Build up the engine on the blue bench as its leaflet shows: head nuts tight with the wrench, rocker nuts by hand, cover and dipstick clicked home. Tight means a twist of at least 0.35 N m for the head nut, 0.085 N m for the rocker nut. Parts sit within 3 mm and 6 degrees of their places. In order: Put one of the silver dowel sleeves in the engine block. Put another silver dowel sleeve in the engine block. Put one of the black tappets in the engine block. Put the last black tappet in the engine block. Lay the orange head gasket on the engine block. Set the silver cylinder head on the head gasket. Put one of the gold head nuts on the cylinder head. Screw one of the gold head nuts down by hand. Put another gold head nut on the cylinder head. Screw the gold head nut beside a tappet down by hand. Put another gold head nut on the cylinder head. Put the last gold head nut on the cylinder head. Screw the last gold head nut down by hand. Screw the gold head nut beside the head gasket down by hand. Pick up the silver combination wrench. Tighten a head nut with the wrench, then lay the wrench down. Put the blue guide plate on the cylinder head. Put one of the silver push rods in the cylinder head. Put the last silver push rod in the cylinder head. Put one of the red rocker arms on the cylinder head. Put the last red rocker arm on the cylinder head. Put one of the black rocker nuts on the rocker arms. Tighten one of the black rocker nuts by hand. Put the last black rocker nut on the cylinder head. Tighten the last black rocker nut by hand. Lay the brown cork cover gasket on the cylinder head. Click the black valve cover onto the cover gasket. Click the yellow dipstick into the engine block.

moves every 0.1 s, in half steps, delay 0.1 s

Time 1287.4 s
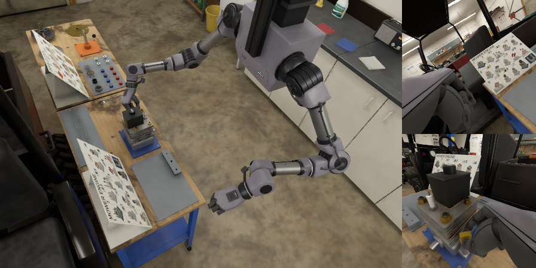C552 R438789503544585470436506423001t515535624i521557625m505544567r488541559l473538554e508728551 L536755359465594497587534536000t521456580i520453625m505456574r489460566l473463560e651719395

Ri499492497m500500497r500501498
Rt501509498l500501498
Rm500501498r500501499
Rt501508498i499493498r500501499l500501499
Rt502507498i500494498
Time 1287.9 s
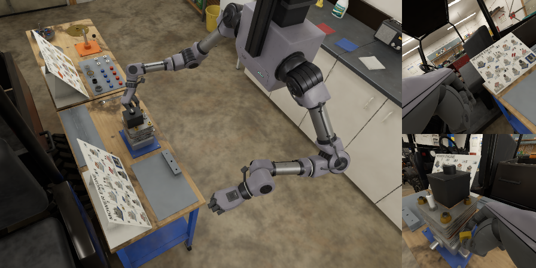C552 R438789503544585470436506423001t514535624i521557625m505544564r488542557l472539552e508728551 L536755359465594497587534536000t521456580i520453625m505456574r489460566l473463560e651719395

Rt502505498i500495498m500500501r500500501
Rt502504499i500496499m500500502l500500501
Rt501504499i500497499m500499503r500499503l500500502
Rt501507498i500495498m500499503l500499502
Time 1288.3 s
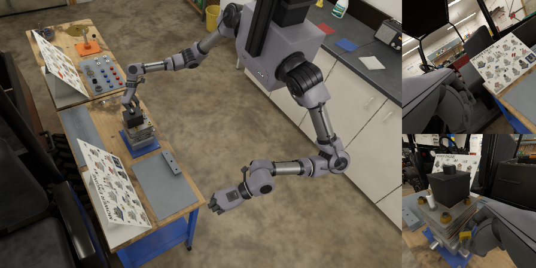C552 R438789503544585470436506423001t515534624i521557625m505545564r488542557l472540551e508728551 L536755359465594497587534536000t521456580i520453625m505456574r489460566l473463560e651719395

R500500500500504500500i500494498m500500501r500500501l500500501
R500500502500510500500
R500500502500518500500t501508498i499493498m500500499r500500499
R502500502500524500500m500500498l500500499
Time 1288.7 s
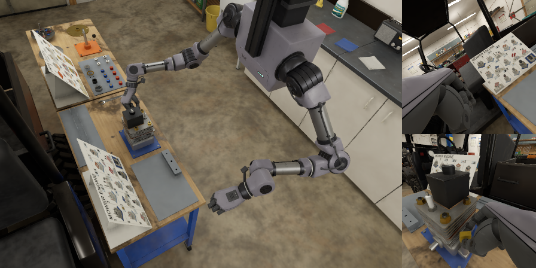C552 R438789503543585469434506425001t515535624i521557625m505544566r488542559l472539553e509729552 L535755359465594497587534536000t521456580i520453625m505456574r489460566l473463560e651719395

R503500503500530500500t501507498r500500498
R503500503500532502500t501506498i499494498
R503500503500534502500t501505499i499496499r500501500
R505500503500534500500t501504499m500500502r500500502l500500501
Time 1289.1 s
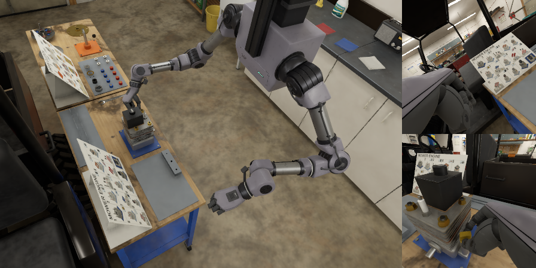C552 R438789503536585461420506440001t515535624i521557626m505544564r488542557l472539552e516731556 L536755359465594497587534536000t521456580i520453625m505456574r489460566l473463560e651719395

R505500503500534500500i500497499
R504502501500534500500t501503499i500497499m500500503r500499502l500499502
R504502501500532500500t501502499i500498499m500499503r500499502l500499502
R502500502500528500500m500499503r500499503l500499503
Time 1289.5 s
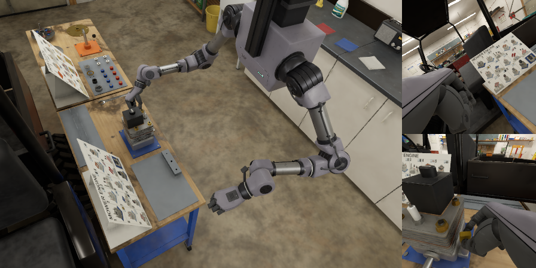C552 R438789503525585454408506461001t515534624i521557626m505544566r488542559l473539553e525735559 L535755359465594497587534536000t521456580i520453625m505456574r489460566l473463560e651719395

R502500502500524500500m500500503r500499503
R502500500498518500500t501506499i500495498
R500500500500510500500t501510498i499491497m500501498r500501498l500501498
Rt501511497i499490496m500500497r500500497
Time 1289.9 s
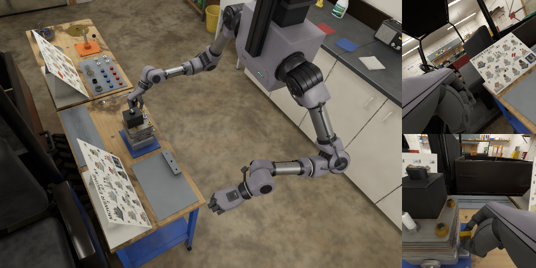C552 R438789503516585449403506478001t515534624i521557625m505544570r489540562l473538556e532737558 L536755359465594497587534536000t521456580i520453625m505456574r489460566l473463560e651719395

R500500500t501510497i499491497m500500497r500500497
Rt501508498i499493498m500500497r500501497l500501498
Rt501506498i499494498m500500497r500501498
Ri500495498
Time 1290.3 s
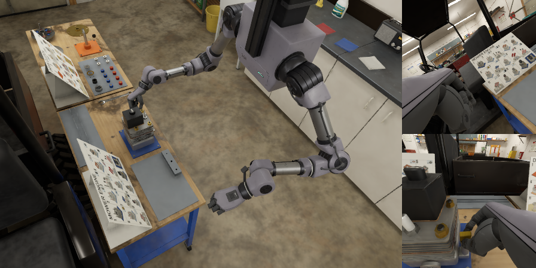C552 R438789504516585450402506479000t514535624i521557625m505544566r488541559l472539554e532737558 L536755359465594497587534536000t521456580i520453625m505456574r489460566l473463560e651719395

Rt502504499i500496499m500500501r500500501
Rt502503499i500498499m500500502r500500502l500499501
Rt501504499i500497499m500500503r500499502l500499502
Rr500499502
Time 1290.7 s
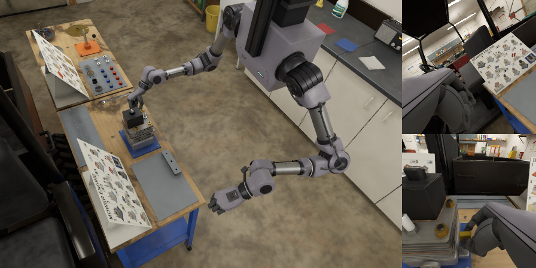C552 R438789504516585450402506479001t515534624i521557626m505544566r488542559l472540553e532737558 L536755359465594497587534536000t521456580i520453625m505456574r489460566l473463560e651719395

R500502500t500505499i499495499
R500504500t501506498i500494498
R500504500m500500499r500501499l500500499
R502506500t501505499i500496499
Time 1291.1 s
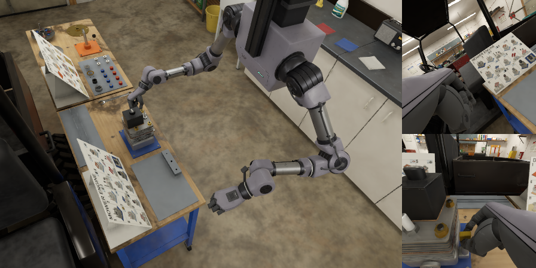C552 R438789504516585450402506479001t515534624i521557626m505544568r489541560l473539555e532737558 L535755359465594497587534536000t521456580i520453625m505456574r489460566l473463560e651719395

R502508500i500497499
R502510500t501507498i500495498
R500510500t500507498m500500499r500500499
R502512500t500506499i500496499
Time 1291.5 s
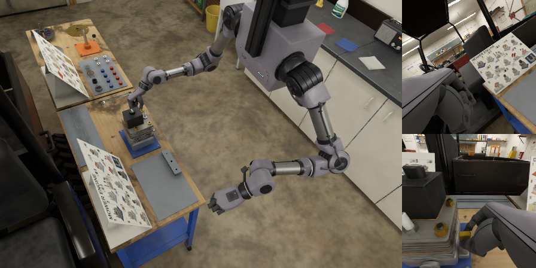C552 R438790504516585450402506479001t516534624i521556625m505544567r488542559l473539554e532737558 L535755359465594497587534536000t521456580i520453625m505456574r489460566l473463560e651719395

R502512500t500508498i500495498
R502514500t499511497i499493497m500500499r500500499l500501499
Rt499510497m500501498r500501498l500501498
hold
Rt500512497i499491497m500501498
Rt500513496i499489496r500500499l500500499
Rt500515496i499488496
Rt500514496i499489496
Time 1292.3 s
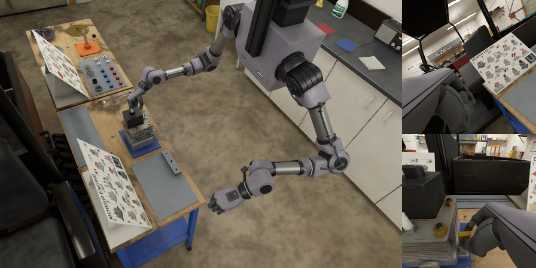C552 R438790504516585449402506479002t516533624i521555625m505545563r488543556l472540551e531737558 L535755359465594497587534536000t521456580i520453625m505456574r489460566l473463560e651719395

Rt500512497i499491497
Rt500511497i500493497
Rt499509498i499495498
Rt499508498i500496498
Rt499507498m500499501r500500501l500500501
Rm500499502r500499502
R504512499t499509498i499494498
R504508499t499513497i499491497r500500501
R504506499t500515496i499488496m500501499r500501499
R502504500t500514496i499488495r500501498l500500499
R502502500t500511497i499491496m500501498
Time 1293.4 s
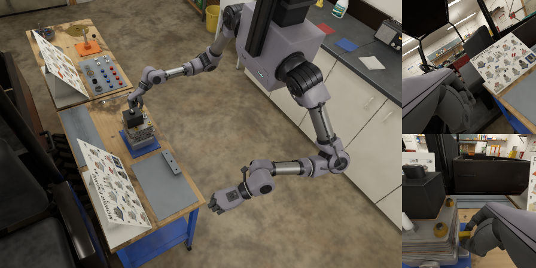C552 R438790504516585450402506479001t516534624i521556625m505544565r488542558l472540552e531737558 L535755359465594497587534536000t521456580i520453625m505456574r489460566l473463560e651719395

R502500500t500508498i499493497m500500499
R502498500t500505498i499495498m500499500
R500498500t500504499i499495499m500499502r500499502l500500501
R500498500t501503499i500496498m500499503r500499503l500499502
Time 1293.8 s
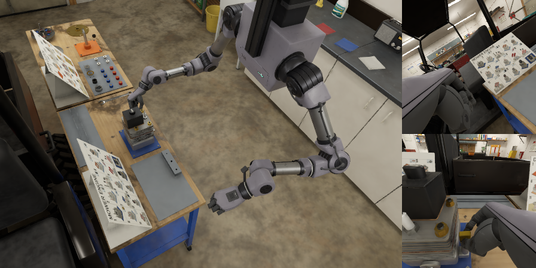C552 R438789504516585450402506479001t515535624i521557625m505545563r488543556l472540551e532737558 L535755359465594497587534536000t521456580i520453625m505456574r489460566l473463560e651719395

Rt501504499i499494498
Rt501504499i499495498m500500502l500499502
Rt501505499i499493498r500500501
Rt501506498i499492497
Rm500500499r500500499l500501499
Rt502505499i500494498r500500499
hold
Rt502506499i499492497
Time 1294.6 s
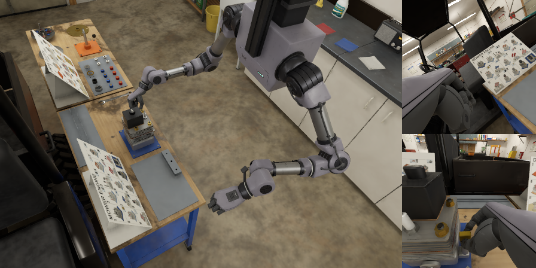C552 R438789504516585450402506479001t515534624i521557625m505544566r488542558l472540553e532737558 L535755359465594497587534536000t521456580i520453625m505456574r489460566l473463560e651719395

Ri500493498
Rt502504499i500494498
Rt502503499i500495498m500500501r500500501l500499501
R500498500t501502500i500497499m500500502l500499502
R500496500m500500503r500499502
R500494500r500499503l500500502
Rt501502499i500497499m500500502
R500496500i500498499m500499502r500500502l500499502
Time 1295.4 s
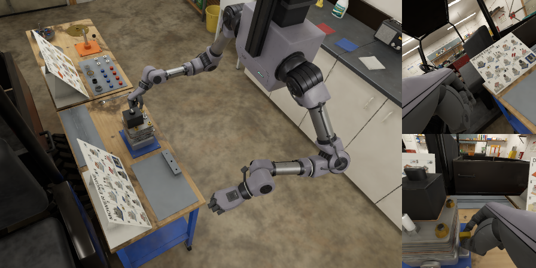C552 R438789504516585450402506479002t515534625i521558626m505544569r489541561l473539555e532737558 L536755359465594497587534536000t521456580i520453625m505456574r489460566l473463560e651719395

Rm500499502r500500502
Rt500501500m500500502l500499502
Rt501504499i500494498l500500501
Rt501507498i499491497m500500498r500500498l500501499
Rm500500497r500500497l500500498
Rm500500497l500500498
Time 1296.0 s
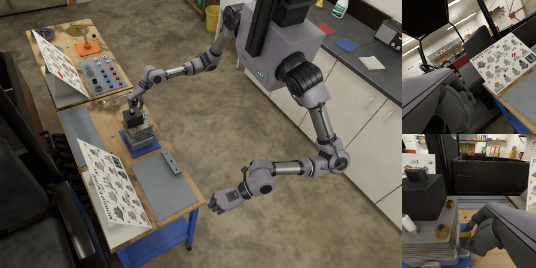C552 R438788503516585450402506479001t515534624i521557625m505544571r489541563l473538557e532737559 L536755359465594497587534536000t521456580i520453625m505456574r489460566l473463560e651719395

Ri500494498m500500497r500500497l500500498
Rt502505499m500500497r500501498l500501498
Rm500501498r500501498
Rl500501499
Rt502505499i500495498
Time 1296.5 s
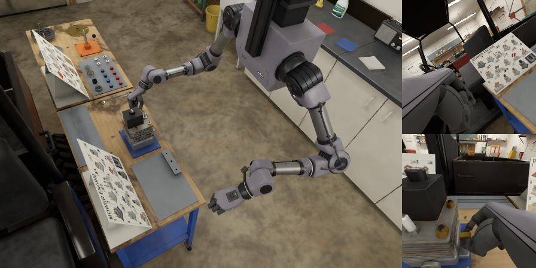C552 R438788503516585450402506479001t516534625i521557625m505545566r488542558l473539553e532737558 L535755359465594497587534536000t521456580i520453625m505456574r489460566l473463560e651719395

Rt502508498i499491497m500500501r500500501
R500502500t503515495i499484493
R500504500t503520492i498479490m500500499r500500499l500500499
R500506500i498480491m500500498r500501498l500501498
R500510502m500500497
R500512502t504521492i498479490r500501498
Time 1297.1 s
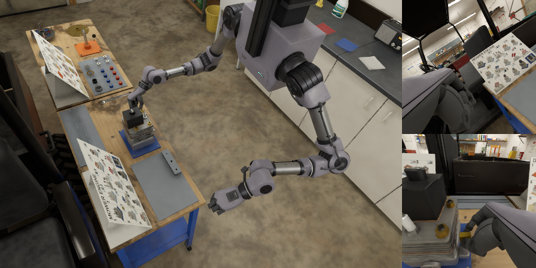C552 R438789503516585449402506479000t515535624i521555625m505544565r488542557l472540552e532737558 L535755359465594497587534536000t521456580i520453625m505456574r489460566l473463560e651719395

R502514502t504523492l500500499
R503516503t504523491m500501499
R505518503
R505520503t501523491i498481491
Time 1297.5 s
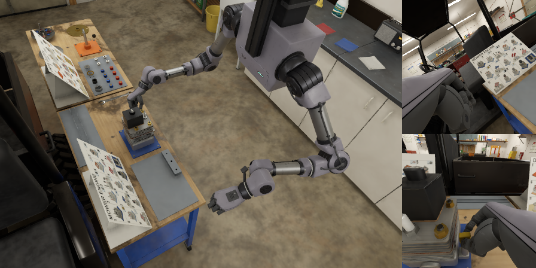C552 R438789503516585449402506479001t516534624i521554625m505545563r488543556l472540551e532737558 L535755359465594497587534536000t521456580i520453625m505456574r489460566l473463560e651719395

R505522503
R505522503502502500500
R507524505
hold
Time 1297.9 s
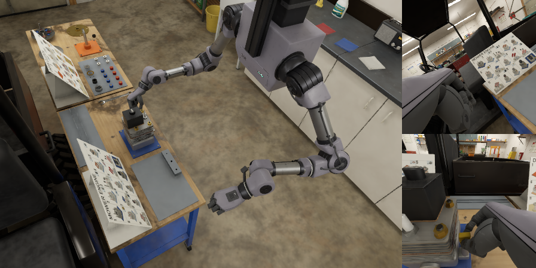C552 R438789503515585449402505479001t515533624i521554624m505545563r488543556l472540551e532737558 L535755359465594497587534536000t521456580i520453625m505456574r489460566l473463560e651719395

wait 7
R507518503
R507516503
R505512503
R505510503
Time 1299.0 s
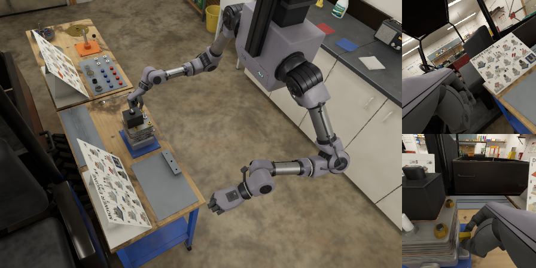C552 R438789503515585449402505479001t515534624i521554624m505545563r488543556l472540551e532737558 L535755359465594497587534536000t521456580i520453625m505456574r489460566l473463560e651719395

R504508501
R502506502
R502504502
R502502502
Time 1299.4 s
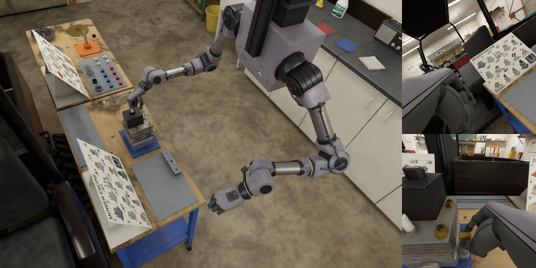C552 R438789503516585449402506479001t514534624i521554625m505545563r488543556l472540551e532737558 L535755359465594497587534536000t521456580i520453625m505456574r489460566l473463560e651719395

Rt504522492i499482491
R502500502
Rt504520493i499483492
hold
R500500502t504519494
Rt504518494i499483492
hold
Rt504517494i499484493
Rt502513496i499488495
Rt501504499i500496499
Rt500499500i500501500
hold
Rt500499500
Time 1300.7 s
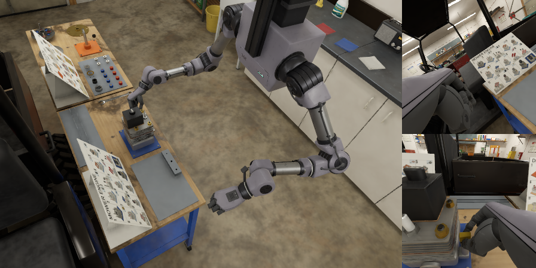C552 R438789504516585450402506480003t514533624i521558625m505545563r488543556l472540551e532737558 L535755359465594497587534536000t521456580i520453625m505456574r489460566l473463560e651719395

Rt500499500i500500499
Rt500497500i500502500
Rt501494500i501507500m500499503r500499503l500499502
Rt500492500i501512500m500498507r500499505l501498505
Rt501494500i501509500m500498507r500499505l501498506
Rm500499507r500499505l500499505
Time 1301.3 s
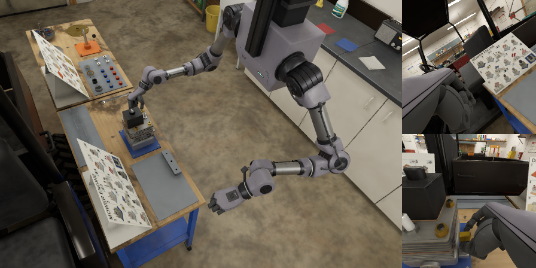C552 R438789504516585450402506480011t515528624i522564625m505544566r488542559l473539553e532737558 L535755359465594497587534536000t521456580i520453625m505456574r489460566l473463560e651719395

Rm500500505r500499505l500500504
R498500502t500498500i500501500r500499504
R492496512t500495500i501504500
R485492526t500498500i500502500
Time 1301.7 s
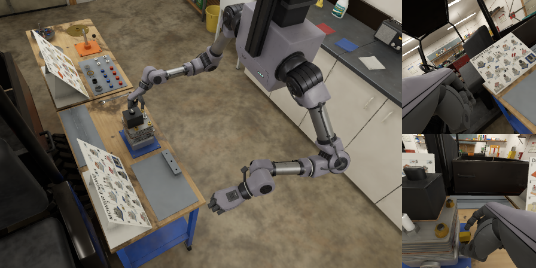C552 R438789504516585450402506479016t515524624i522569625m505543573r489541565l473538559e532737558 L536755359465594497587534536000t521456580i520453625m505456574r489460566l473463560e651719395

R481490545500496500500t500496500i500504500m500500501
R482492559500494500500t500498500i500502500
R484494569500492500500t500495500i501505500
R486496570500490500500t500492500i501507500
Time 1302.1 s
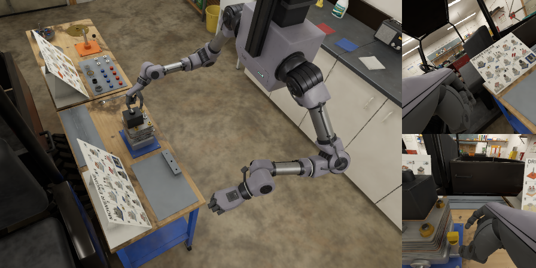C552 R435787512517585450403506477023t515520624i523573625m505543574r489540565l473538559e528733566 L535755359465594497587534536000t521456580i520453625m505456574r489460566l473463560e651719395

R488496570500490500500t500490500i501509500
R488498570500490500500
R491498563500492500500
R493498555500492500500
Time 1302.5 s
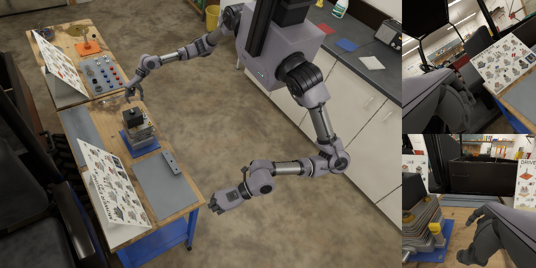C552 R433787527520585451405506470036t515511624i524582625m505543574r489540565l473538559e523726576 L535755359465594497587534536000t521456580i520453625m505456574r489460566l473463560e651719395

R495500542500494500500
R496500529500496500500
R499498515
hold
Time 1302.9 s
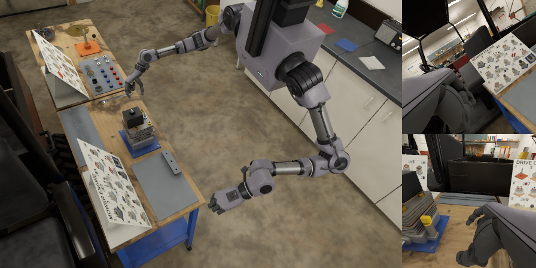C552 R431786536522585452406505466038t515510624i524583625m505543574r489540565l473538559e520721581 L535755359465594497587534536000t521456580i520453625m505456574r489460566l473463560e651719395

R500500500
hold
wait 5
R511496506504502501500i500501500
R524492509511504502500t500496500i500504500
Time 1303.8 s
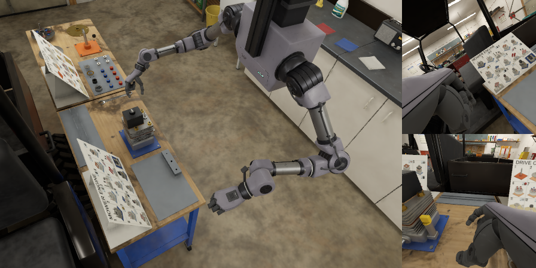C552 R431786536522585452406506466038t515509624i524583625m505543574r489540565l473538559e520720582 L535755359465594497587534536000t521456580i520453625m505456574r489460566l473463560e651719395

R542488514517508504500t500492500i501508500
R550484512520512506500t500490500i501510500
R556480513520512506500t500489500i501511500
R556478513522512506500t500489500i501511501
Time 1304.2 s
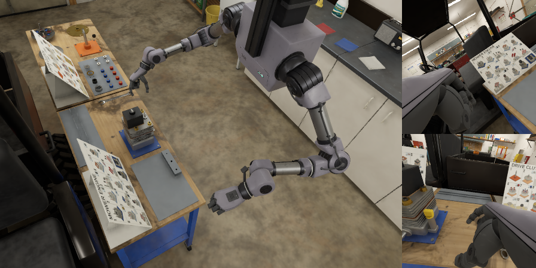C552 R438784539517590461404506472049t515503624i524591625m505543574r489540565l473538559e529718590 L535755359465594497587534536000t521456580i520453625m505456574r489460566l473463560e651719395

R556478515522512508500t500490499i500506501
R556480513522512508500i500505500
R556480515522512506500
R554480515524512505500
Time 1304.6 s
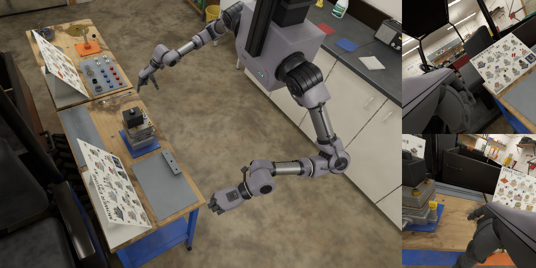C552 R450779542510596474402505481067t515490624i526602626m505543574r489540565l473538559e539713598 L536755359465594497587534536000t521456580i520453625m505456574r489460566l473463560e651719395

R556480515524512507500
R554482513522512506500
R550484512519512504500
R541486512517510504500
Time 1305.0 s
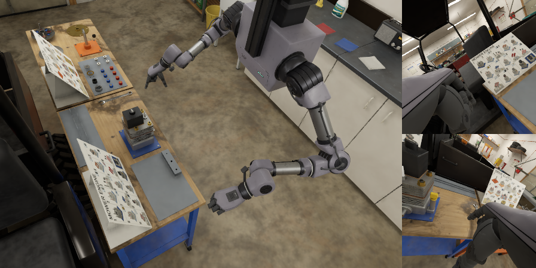C552 R461775546503599489400502491068t515489623i526602626m505543574r489540565l473538559e548710602 L536755359465594497587534536000t521456580i520453625m505456574r489460566l473463560e651719395

R532490507515506503500
R524492505511504502500
R511496504
hold
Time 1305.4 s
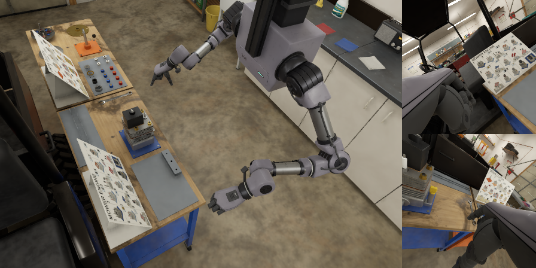C552 R468773548500600500400500497068t515489623i526602626m505543574r489540565l473538559e555711601 L536755359465594497587534536000t521456580i520453625m505456574r489460566l473463560e651719395

hold
R500500498500500500500
hold
hold
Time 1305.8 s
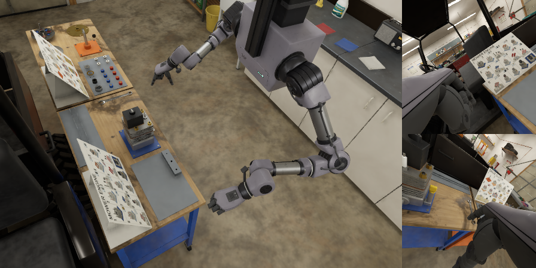C552 R468773548500600500400500497068t515489623i526602626m505543574r489540565l473538559e555711601 L535755359465594497587534536000t521456580i520453625m505456574r489460566l473463560e651719395

hold
Lt500500508i501492502m500500504r500500501
Lt498507528i502472505m500497521r500502513l500501505
Lt496531542i504459504m500477542r500493537l500498526
Lt494553533i504455498m500445544r497456553l496475546
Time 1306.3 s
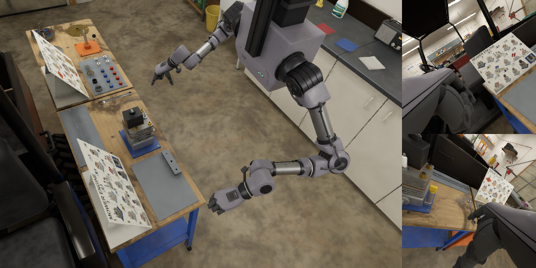C552 R468773548500600500400500497068t515489623i526602626m505543574r489540565l473538559e555711601 L535755359465594497587534536000t521456590i521443627m505457581r489461569l473463561e651719395

Lt496548515m500447528r495439542l489443539
Lt498527502i502480496m500464509r496448518l488441517
Lt500510499m500484500
Lt500504499m500491500r499487498l496484494
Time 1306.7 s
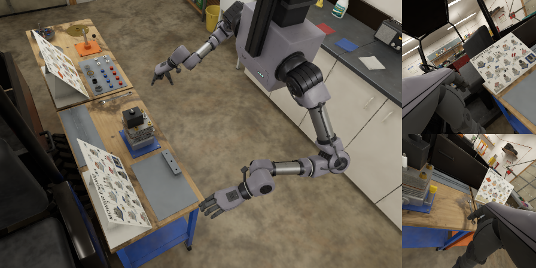C552 R468773548500600500400500497068t515489623i526602626m505543574r489540565l473538559e555711601 L535755359465594497587534536091t515508624i525401627m505402625r485406624l464415609e651719395

Lr499492498
hold
Ll500499500
hold
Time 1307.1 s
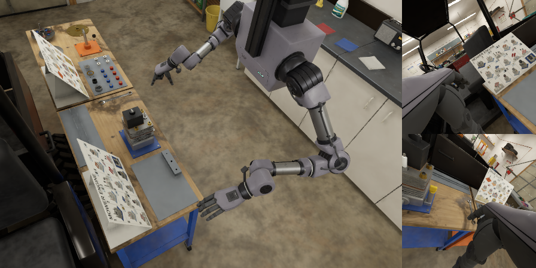C552 R468773548500600500400500497068t515489623i526602626m505543574r489540565l473538559e555711601 L535755359465594497587534536096t515512623i526395624m505394625r484394622l460399603e651719395

hold
hold
hold
Ll500499500
